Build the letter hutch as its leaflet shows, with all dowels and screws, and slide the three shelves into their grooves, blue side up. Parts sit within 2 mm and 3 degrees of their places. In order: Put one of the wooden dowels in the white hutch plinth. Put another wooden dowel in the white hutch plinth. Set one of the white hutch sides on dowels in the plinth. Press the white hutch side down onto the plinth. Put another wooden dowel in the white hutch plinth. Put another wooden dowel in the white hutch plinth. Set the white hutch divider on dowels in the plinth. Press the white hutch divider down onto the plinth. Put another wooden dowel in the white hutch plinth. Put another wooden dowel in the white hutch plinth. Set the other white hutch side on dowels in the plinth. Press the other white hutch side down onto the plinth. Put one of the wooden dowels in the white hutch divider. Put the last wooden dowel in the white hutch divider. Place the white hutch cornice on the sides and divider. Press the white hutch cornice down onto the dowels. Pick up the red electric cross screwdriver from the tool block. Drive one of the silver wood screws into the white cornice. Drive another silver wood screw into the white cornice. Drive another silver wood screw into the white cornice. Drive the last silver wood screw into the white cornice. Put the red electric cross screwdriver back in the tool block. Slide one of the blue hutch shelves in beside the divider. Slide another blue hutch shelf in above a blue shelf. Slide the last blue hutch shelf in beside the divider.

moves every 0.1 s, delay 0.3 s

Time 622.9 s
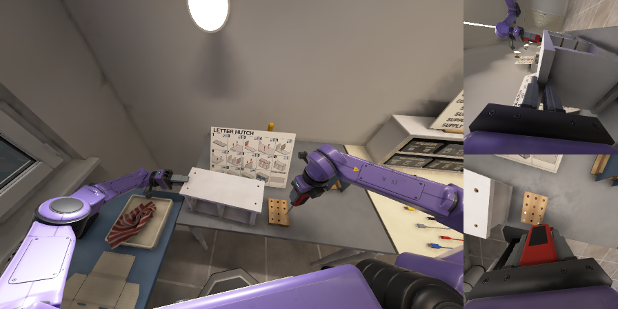C548 R561635318500600503596499528046e628576266 L451648345600499493501600500016e397595284 E490548

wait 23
R500498500
R499495501500498500500
R499490501500496500500
R498481502499492500500
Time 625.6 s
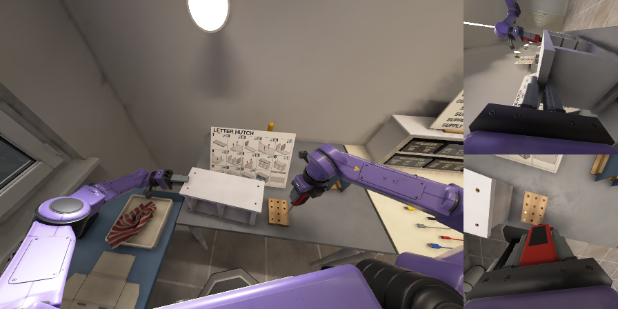C548 R561635318500600503596499528046e628576266 L451648345600499493501600500016e397595284 E490548

R498472501499489500500
R497466501499486500500
R496464502499485499500
R497463502499485499500
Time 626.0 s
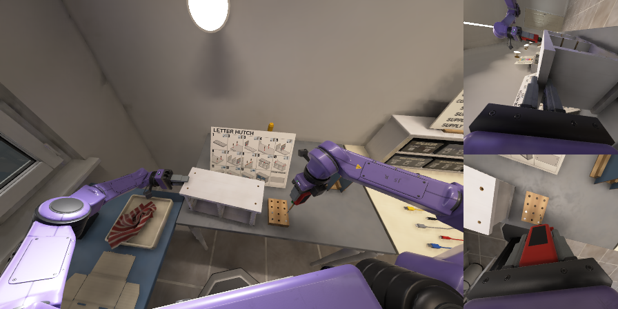C548 R561630318500600502594499534046e628575266 L451648345600499493501600500016e397595284 E490548

R498463503499485500500
R497463502499485500500
R497464502499485500500
R495465502499485499500
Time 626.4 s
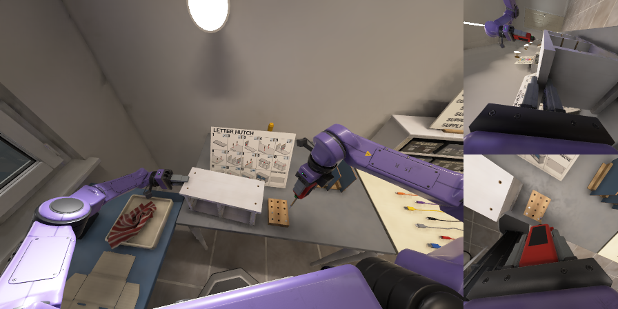C548 R560617319500600501586499551046e627572269 L451648345600499493501600500016e397595284 E490548

R495468503499486500500
R488475506500489500500
R479483512500493500500
R471491518
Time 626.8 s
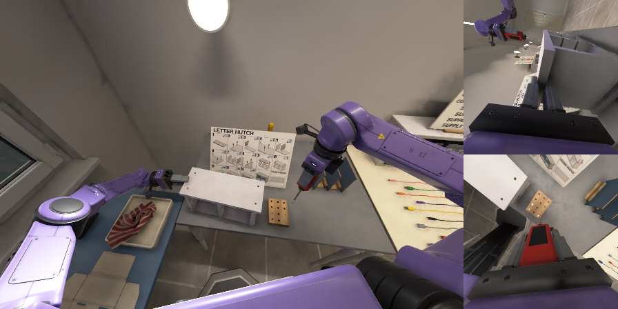C548 R559604319500600500574500567046e625567273 L451648345600499493501600500016e397595284 E490548

R466495521
R465497522
R465498522
R465499522e473490531
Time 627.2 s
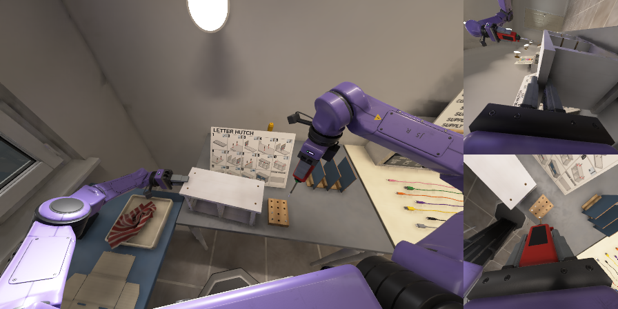C548 R551598324501600500568500573046e619559282 L451648345600499493501600500016e397595284 E490548

R465501521
R466506517
R469511512
R476511507
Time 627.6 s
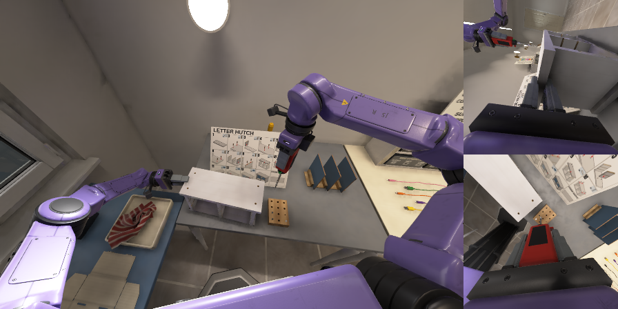C548 R540597331501600500568500573046e612555291 L451648345600499493501600500016e397595284 E490548

R484508504
R492504501
hold
R499500500
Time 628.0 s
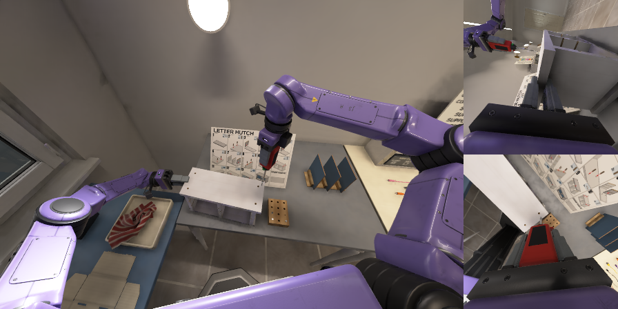C548 R528601336501600500568500573046e602555300 L451648345600500493500600500016e397595284 E490548

hold
hold
hold
R501499501
hold
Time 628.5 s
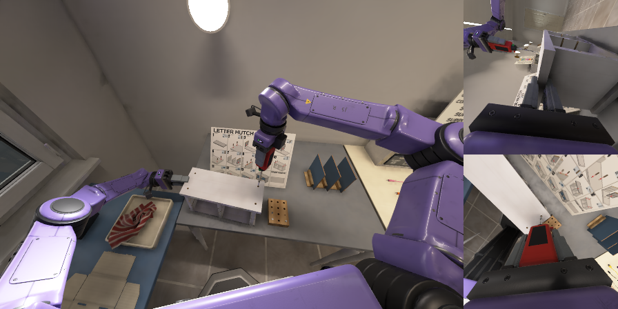C548 R526602337500600500568500573046e602555301 L451648345600500493500600500016e397595284 E490548

R501498501
hold
hold
hold
hold
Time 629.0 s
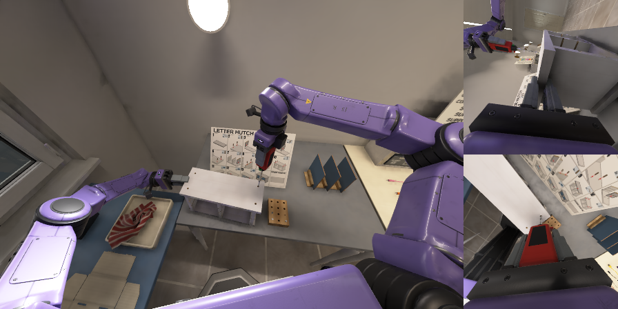C548 R527602337500600500568500573046e602555301 L451648345600499493501600500016e397595284 E490548

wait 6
R500498500
hold
hold
hold
hold
hold
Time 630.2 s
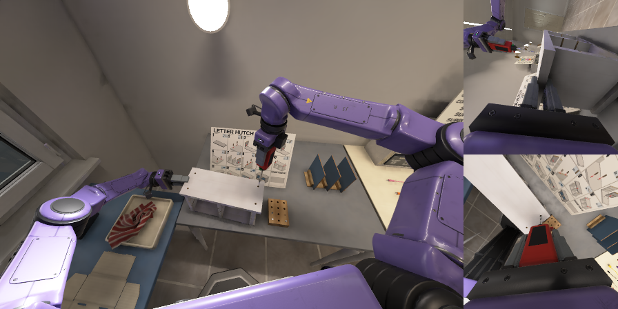C548 R527601337500600500568500573046e602555301 L451648345600499493501600500016e397595284 E490548

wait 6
R500500501
hold
R500501500
R500501500
R500501500
R500501500
R500501500
R500501500
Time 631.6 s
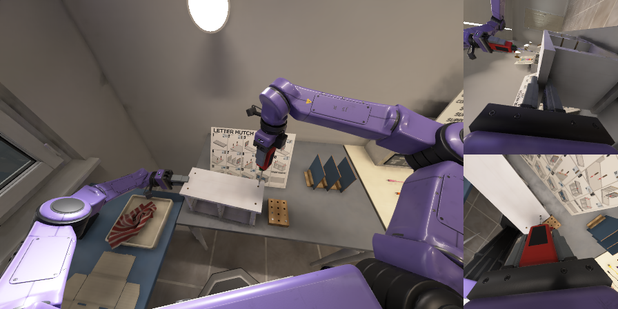C548 R527602337500600500568500573046e602555301 L451648345600499493501600500016e397595284 E490548

R500501500
R500501500
R499501500
R499501500
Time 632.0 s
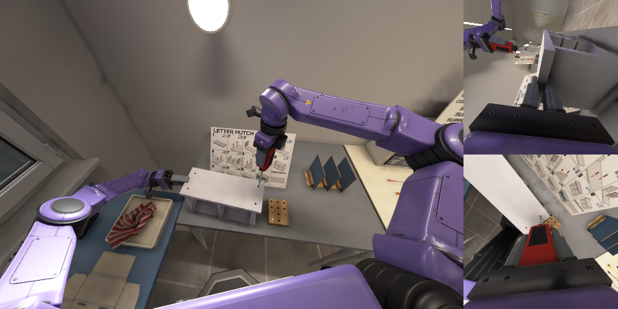C548 R527603337500600500568500573046e602555301 L451648345600499493501600500016e397595284 E490548

R499501500
R500501500
hold
R500501500
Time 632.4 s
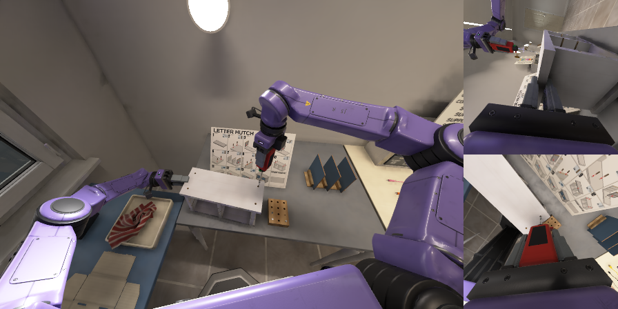C548 R527604337500600500568500573046e602555301 L451648345600499493501600500016e397595284 E490548

R500501500
R500501500
R500501501
hold
